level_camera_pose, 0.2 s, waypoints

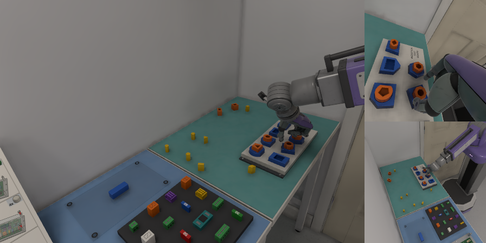R 349 454 692, -5 98 19, 94 -2 33, 24, tips 15 18 122, 15 77 123, 7 36 87, -8 31 78, -18 32 70. Base. Camera 1272, -3 47 88, 100 6 0
R587614423495598519594498533024t500500500i500500500m500500500r500500500l500500500 B500500500

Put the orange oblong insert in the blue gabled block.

R582612432495598517591498542027t500497500i500502500
